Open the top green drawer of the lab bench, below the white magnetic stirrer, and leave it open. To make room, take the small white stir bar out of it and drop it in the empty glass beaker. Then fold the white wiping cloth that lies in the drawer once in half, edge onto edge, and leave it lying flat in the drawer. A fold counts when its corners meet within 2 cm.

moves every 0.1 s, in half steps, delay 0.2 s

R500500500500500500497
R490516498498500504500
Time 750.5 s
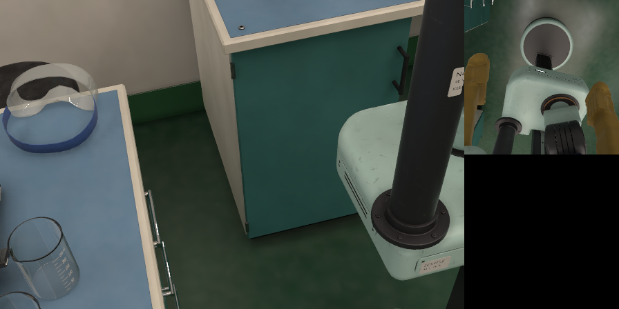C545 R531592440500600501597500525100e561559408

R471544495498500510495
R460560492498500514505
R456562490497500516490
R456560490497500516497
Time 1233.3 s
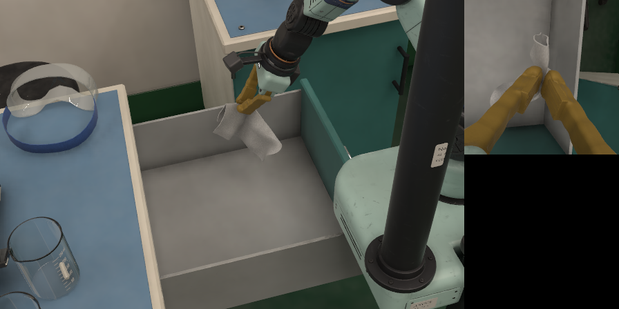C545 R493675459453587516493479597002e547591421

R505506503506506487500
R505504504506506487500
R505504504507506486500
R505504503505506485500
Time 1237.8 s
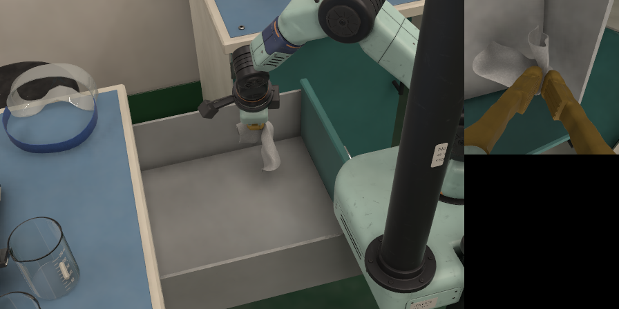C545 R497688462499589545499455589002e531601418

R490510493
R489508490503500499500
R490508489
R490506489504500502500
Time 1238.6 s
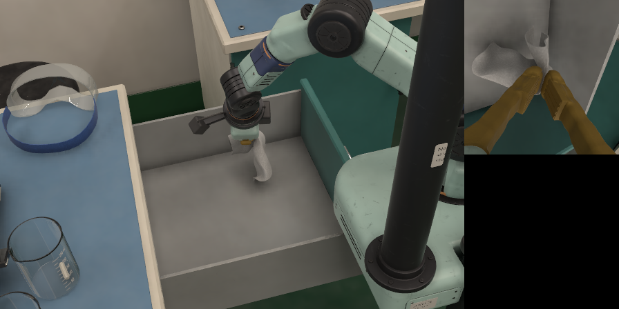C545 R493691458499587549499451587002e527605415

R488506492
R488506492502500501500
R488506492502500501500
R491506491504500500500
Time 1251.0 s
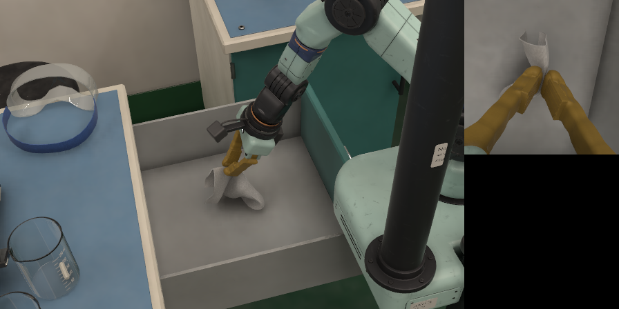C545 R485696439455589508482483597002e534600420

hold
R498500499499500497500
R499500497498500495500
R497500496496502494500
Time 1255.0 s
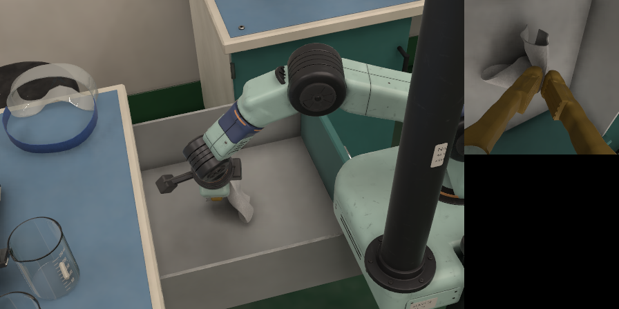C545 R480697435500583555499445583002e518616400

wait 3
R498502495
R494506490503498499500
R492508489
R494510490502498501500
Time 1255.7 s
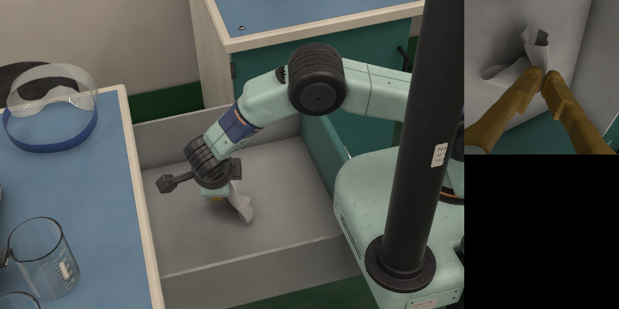C545 R480698434500583555499445583002e518616400

R494510488502498501500
R494510488
R493510488502498501500
R493510488
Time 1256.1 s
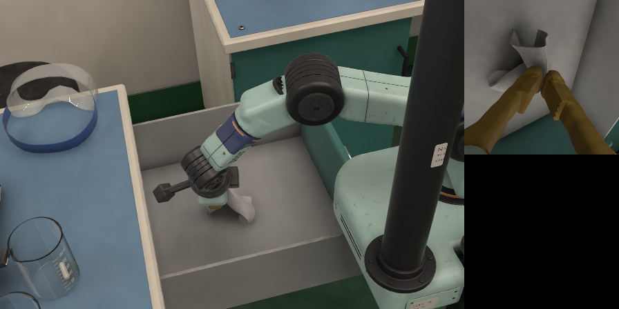C545 R478699432499582557498443582002e517618398

R494510488500498500500
R494512488500496500500
R495510487
R495508487502498501500
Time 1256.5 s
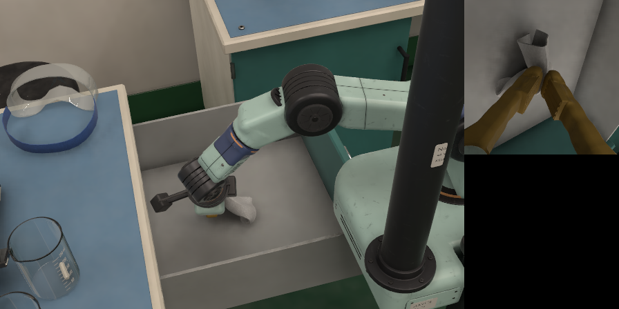C545 R477702429498582558497442582002e516621396

R497508488
R496508489500498500500
R494508488
R494508488500498500500
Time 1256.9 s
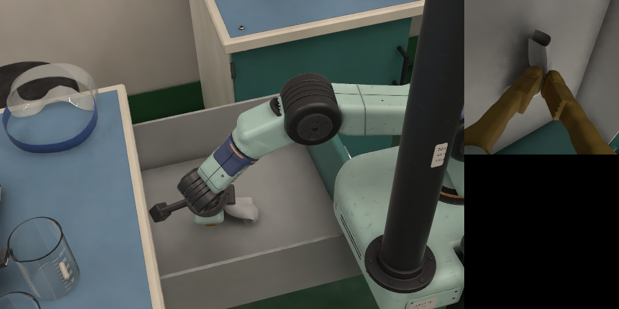C545 R476704427497581559496441581002e516623394

R495508487500498500500
R495508487
R495508487500498500500
R497506488
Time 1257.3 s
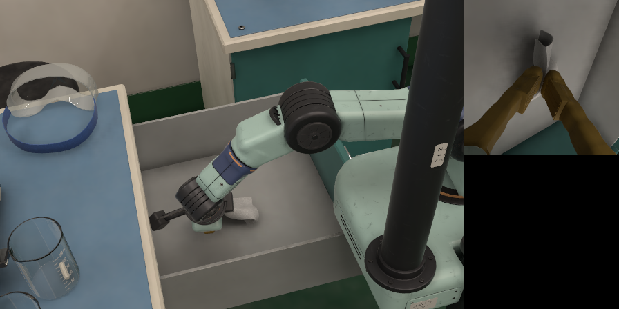C545 R475705424497581559494441581002e515626393

R499504493500498500500
hold
R500500500
hold
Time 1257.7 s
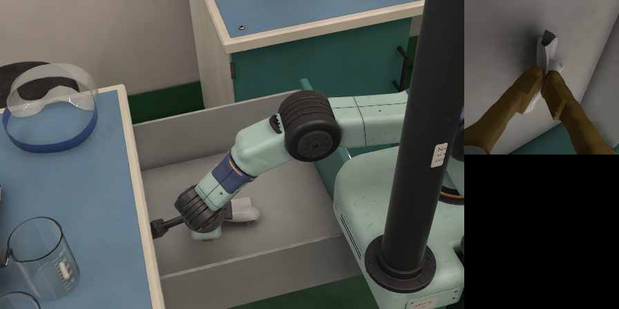C545 R474707422496581559493441581002e515628392

hold
hold
hold
hold
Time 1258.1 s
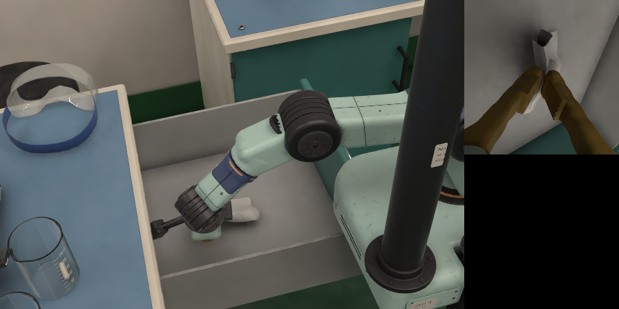C545 R474707422496581559493441581002e515627392

hold
R501486498488502501500
R501474498478506500500
R503470499473508501500
R502472501474506499500
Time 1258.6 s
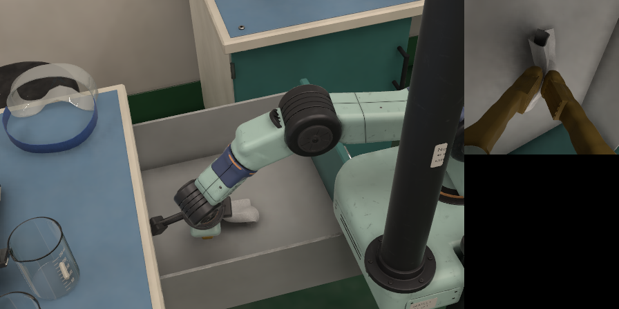C545 R474705422496584554494446584002e515626392

R503472499474506499500
R503472499473508501500
R504472497475510501500
R504472497478512500500
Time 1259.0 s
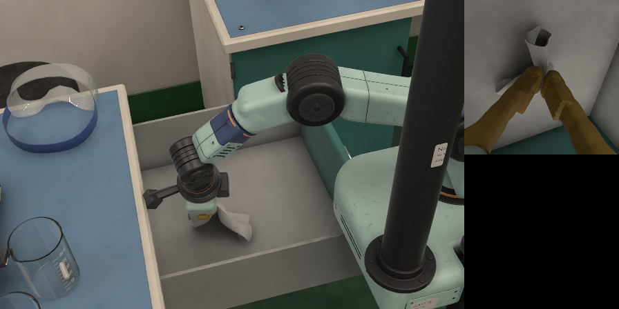C545 R475699421499593537498463593002e517618398

R500474496479514501500
R498476495481516502500
R498478495483518503500
R500480496483520503500
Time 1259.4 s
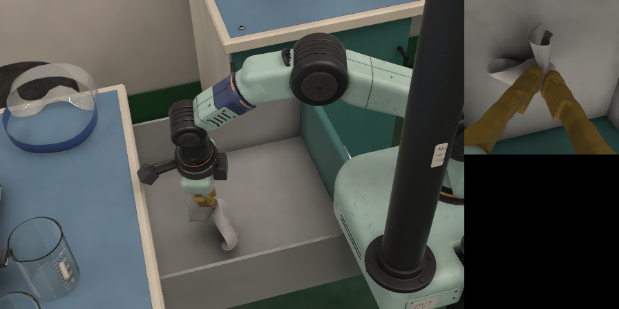C545 R475693421500598522508478597002e519613403

R498480495485520504500
R498478495485520504500
R498478495485520504500
R498478495485522504500
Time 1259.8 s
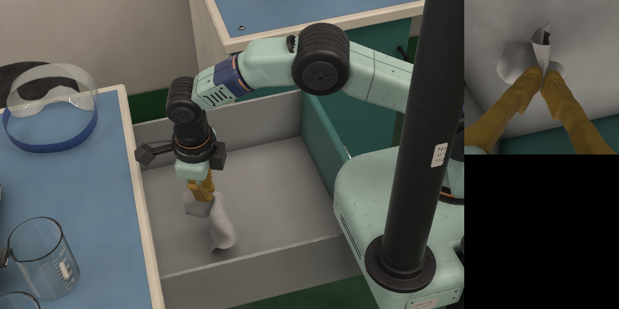C545 R474689420500599510522490597002e520612406

R499482493485522504500
R498484490487522505500
R497488488486522507500
R496490485486522507500
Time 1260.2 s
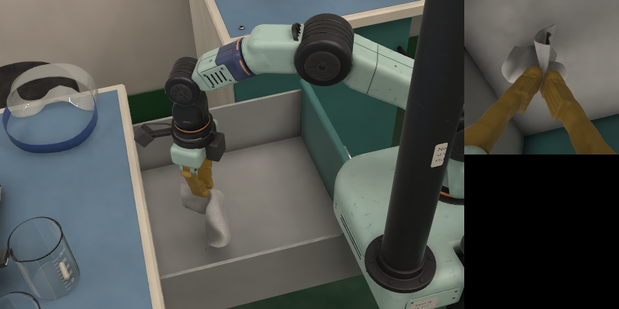C545 R474685418498600499537501593002e522610408

R495494487488522507500
R493494486488522507500
R493494486487522509500
R492494485487522509500
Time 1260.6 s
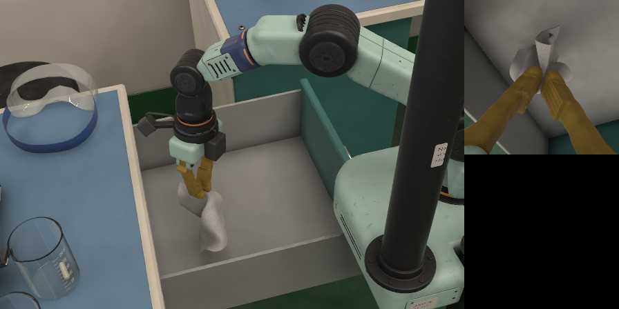C545 R473683415492599491551512585002e523607409

R494496484489522510500
R495498482489522510500
R496500480488522512500
R494502480486522511500
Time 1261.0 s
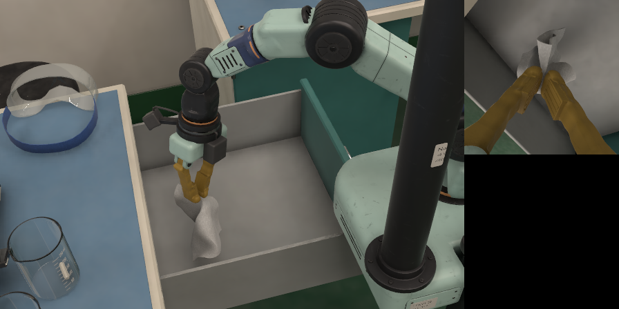C545 R472682412483597484563523574002e525604409

R494506480485520513500
R494508480486520515500
R497512479488520516500
R498516481488518516500
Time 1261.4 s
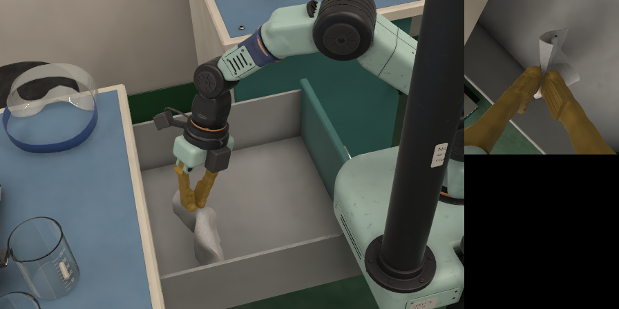C545 R470683407472593478571536561002e528601409

R503516493490512511500
R506512505
R506508510498500504500
R506508510498498504500
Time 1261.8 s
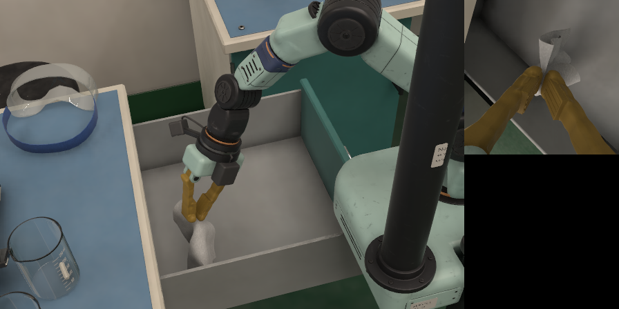C545 R470686404461589475573546550002e529600409

R506508510498500504500
R506510510498500504500
R506512510
R508512511498500504500
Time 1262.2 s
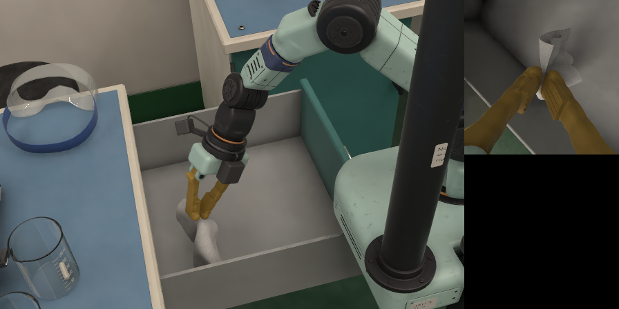C545 R472688406459587474572549550002e529600411

R508510511
R506510510498500504500
R506510510
R507510508497500501500
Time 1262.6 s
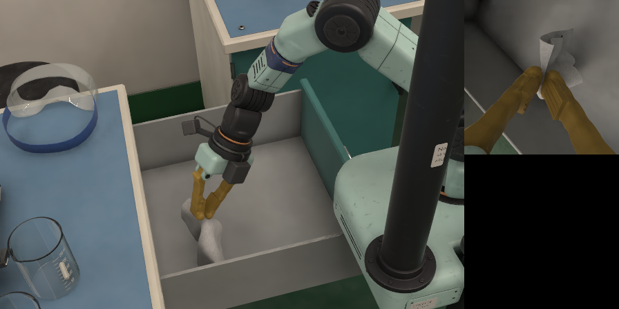C545 R473691409457586473571551549002e529601413

R507510508497500501500
R507510508499500502500
R506508510499500502500
R506506510499500502500
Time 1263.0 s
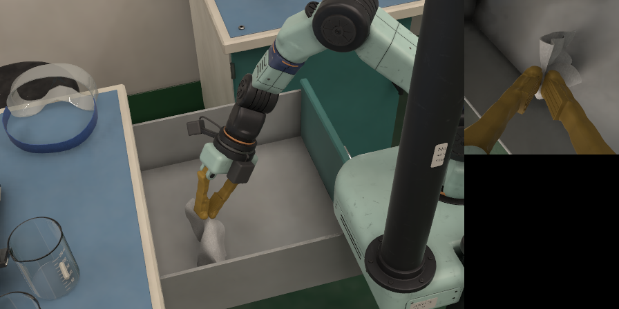C545 R474693411455585471570553548002e529602415

R506506510499500502500
R508508511499500502500
R508508511499500502500
R508508511499500502500
